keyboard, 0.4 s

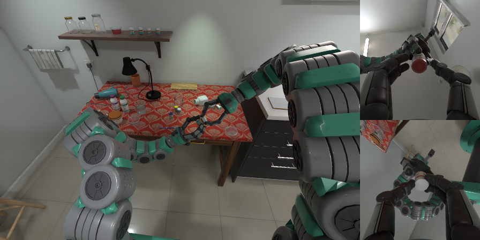R 113 456 515, -77 62 -16, 55 51 -67, 18, tips 0 -17 145, 12 17 146, -12 20 146. L 87 476 509, 78 -61 17, -21 0 98, 43, tips 0 31 146, 12 -29 146, -12 -30 147. Camera 738, 0 67 74, 100 0 0

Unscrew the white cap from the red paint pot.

R> x15 L> x2 thumb 0 -3 0 index 0 2 0 middle 0 3 0
